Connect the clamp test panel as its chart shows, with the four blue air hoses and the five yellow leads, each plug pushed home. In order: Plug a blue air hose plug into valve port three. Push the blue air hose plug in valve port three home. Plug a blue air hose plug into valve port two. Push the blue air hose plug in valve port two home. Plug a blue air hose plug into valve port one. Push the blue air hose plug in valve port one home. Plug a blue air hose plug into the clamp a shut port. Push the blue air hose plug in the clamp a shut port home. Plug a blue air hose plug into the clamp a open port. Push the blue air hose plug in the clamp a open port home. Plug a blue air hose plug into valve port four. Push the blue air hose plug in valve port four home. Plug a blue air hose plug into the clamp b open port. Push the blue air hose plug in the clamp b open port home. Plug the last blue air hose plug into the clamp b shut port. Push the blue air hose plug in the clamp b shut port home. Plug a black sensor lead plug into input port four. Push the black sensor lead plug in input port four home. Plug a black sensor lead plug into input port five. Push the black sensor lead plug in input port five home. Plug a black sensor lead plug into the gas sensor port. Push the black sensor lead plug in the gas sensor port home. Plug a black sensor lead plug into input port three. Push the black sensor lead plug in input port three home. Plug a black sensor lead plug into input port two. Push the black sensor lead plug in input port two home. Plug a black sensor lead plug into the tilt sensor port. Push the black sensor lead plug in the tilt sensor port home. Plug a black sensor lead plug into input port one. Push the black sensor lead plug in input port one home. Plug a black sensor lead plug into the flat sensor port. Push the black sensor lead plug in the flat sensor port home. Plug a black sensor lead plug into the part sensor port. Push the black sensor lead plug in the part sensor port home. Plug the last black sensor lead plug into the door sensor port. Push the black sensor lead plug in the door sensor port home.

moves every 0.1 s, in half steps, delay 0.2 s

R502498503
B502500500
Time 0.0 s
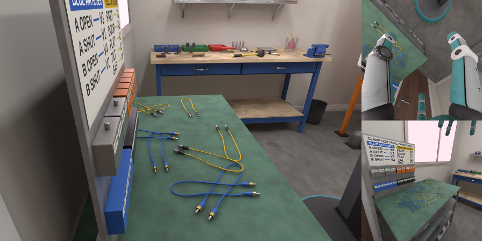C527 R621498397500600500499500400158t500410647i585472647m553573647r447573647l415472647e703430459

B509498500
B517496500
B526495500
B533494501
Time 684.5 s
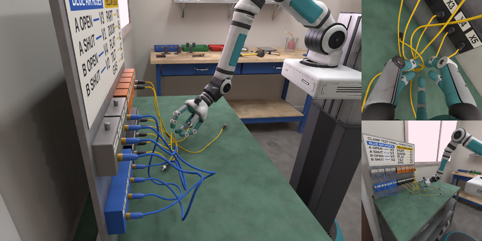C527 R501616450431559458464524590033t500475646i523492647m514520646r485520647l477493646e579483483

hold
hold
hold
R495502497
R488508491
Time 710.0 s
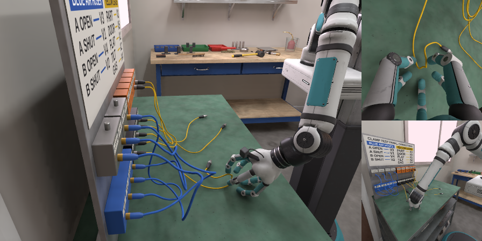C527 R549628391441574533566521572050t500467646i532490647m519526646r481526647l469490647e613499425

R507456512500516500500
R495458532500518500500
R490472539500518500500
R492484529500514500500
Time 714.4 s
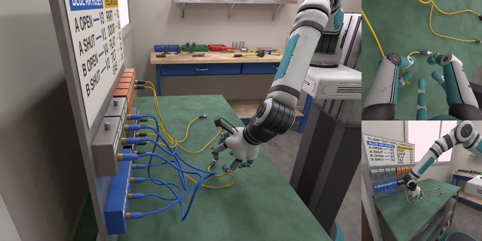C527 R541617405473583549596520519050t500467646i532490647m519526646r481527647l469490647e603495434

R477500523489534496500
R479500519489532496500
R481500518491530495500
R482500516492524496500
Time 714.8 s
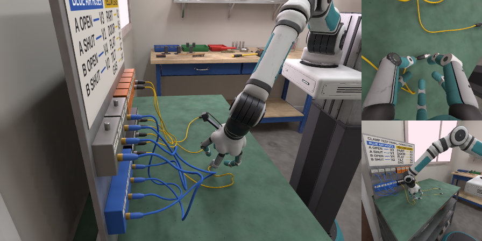C527 R536618409489587547598518491050t500467646i532490647m519526646r481527647l469490647e596497438

R487500513493518498500
R496500508496510498500
R499498506
R501498502500502500500
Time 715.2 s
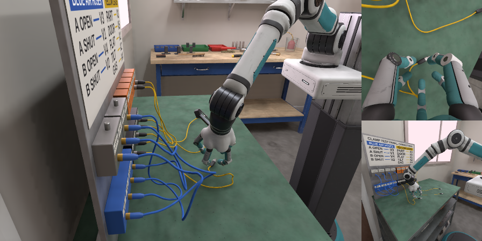C527 R532619412500590543595513472050t500467646i532490647m519526646r481527647l469490647e591500441

R501498502
hold
hold
hold
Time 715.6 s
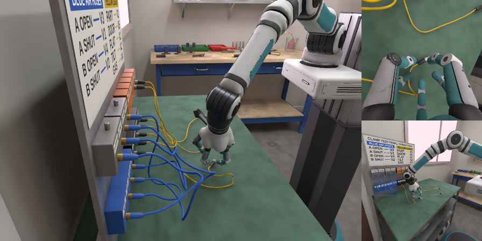C527 R532619412501590543594513470050t500467646i532490647m519526646r481527647l469490647e590500441

R506510521501512507500
R510524538503526513500
R511530540504528512500
R510530533503524510500
R508530527502514506500
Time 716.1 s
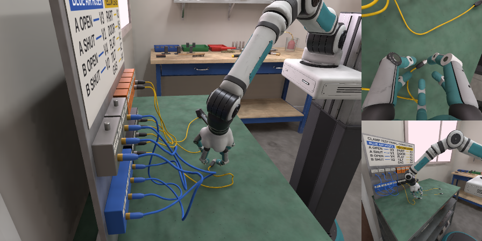C527 R532622416501590543591518461050t500467646i532490647m519526646r481527647l469490647e590500442

R506526518t500501500i498501500m499499500r501498500l502500500
R505516509t500505500i495502500m497496500r504495500l505501500
R504508505t500508500i491503500m495494500r505493500l508502500
R502504503t500511500i489503500m494492500r507491500l510503500
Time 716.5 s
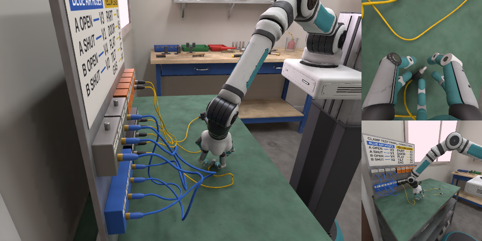C527 R534629422502589545585522452050t500467646i531490647m519526646r481526647l469490647e588502443

R502504503t500511500i488504500m493491500r507490500l511504500
R501502502t500511500i488504500m493490500r507490500l512504500
Rt500507500i496501499m496494500r501498499l507503499
R502500503t500504497i492503494m496494495r504491494l509504494
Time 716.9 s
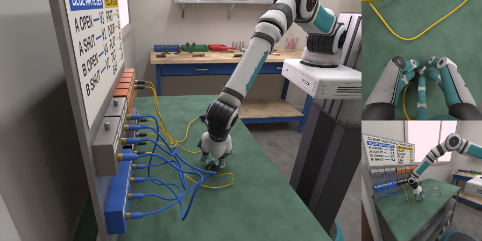C527 R534630422502589545585522452029t500478647i521493647m514519647r487518647l478492647e588503442

Rt500510492i482506486m490486487r510481485l519509485
Rt500518485i473509477m484478477r517472475l528512475
R501494502t500517487i476508479m485480480r515473475l527514476
R501478502t500514490i478508481m488483484r514474478l525514479
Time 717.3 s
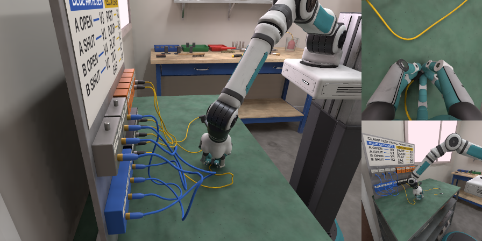C527 R534631422502589545585522452012t500487644i511496642m507510643r494515645l486492645e588503442

R503464500m489485486r513475478
R503464500t500509494i482507486m491488490r511478483l520513483
R503474500t500510493i481507485m491488489r511478482l521513482
R501486502m491487488r512477481
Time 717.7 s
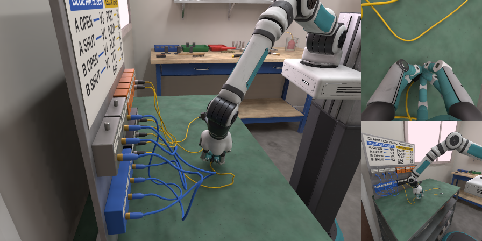C527 R534627422502589545585522452005t500490641i509496641m505506639r495513643l489491643e588500443

R501494502t500511492i480507484m490487488l522514481
Ri480508483m490486487r512476479l523514480
Rt500512491i479508483r513476479
R501498502500498500500i478508482m489485486r513475478l524515479
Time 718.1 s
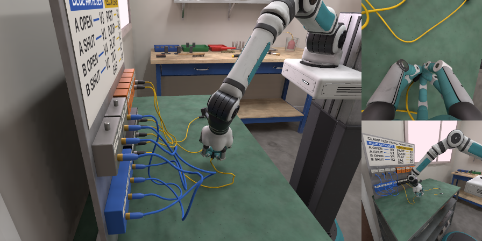C527 R534624422502589545585522452005t500490641i509496641m505506639r495513643l489491643e589498444

R496498495500484500500
R493498488500470497500
R492498486500464497500t500512491
R491498489500462500500
R491498489500462500500
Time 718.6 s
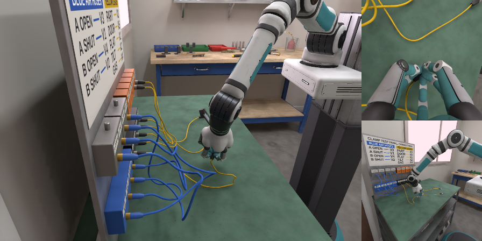C527 R533624420498589545590521462005t500490641i509496641m505506639r495513643l489491643e590498443

R493498491502462499500
R493498491502462499500
R494498492502464499500
R494500492502464499500
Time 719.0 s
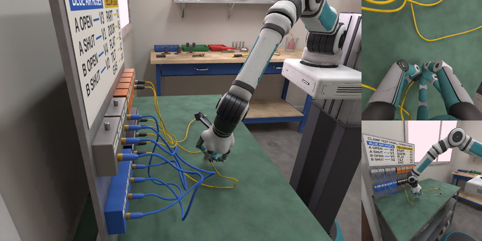C527 R530624417486589543597520489005t500490641i509496641m505506639r495513643l489491643e592497441

R492500493502462499500
R493500495499462498500
R492500496499462498500
R492502499502464499500
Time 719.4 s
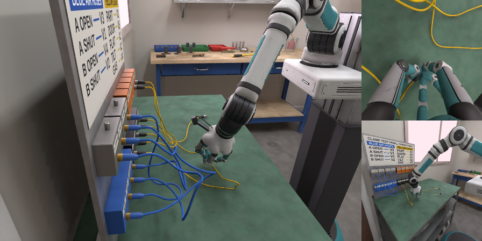C527 R528625415476589539597519517005t500490641i509496641m505506639r495513643l489491643e594495441

R490502500502464499500
R489502499502462499500
R491502502502462499500
R491504505499464498500
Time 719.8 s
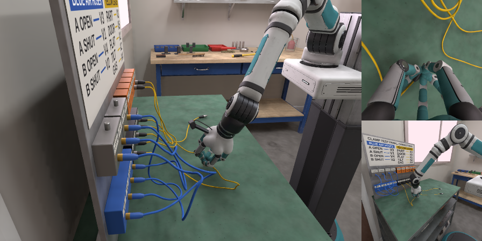C527 R525625414467589532588517544005t500490641i509496641m504506639r496513643l489491643e594493442

R491506507499464498500
R491506507502462499500
R488506507502462499500
R487506510500464497500
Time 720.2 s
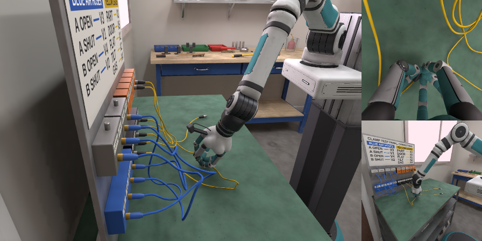C527 R523627414461589523575516564004t500490641i509496641m504506639r496513643l489491643e594491444

R486508511500466497500
R484510515500474500500
R481512515500486500500i479508482r513476478l524513479
R487506510t500504496i488505490m495493493r508484487l515510487
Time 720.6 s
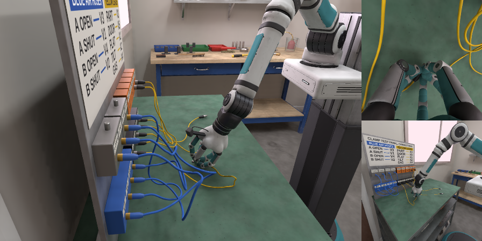C527 R519629416458590512552514584004t500490641i509496641m504506639r496513643l489491643e592490447

Rt500489503i507499501m506508503r496500498l497503498
R502496503t500479505i521494505m514519507r487513503l482498503
Rt500479506i522494506m514520508r486514504l480497504
Rr486514504l480498505
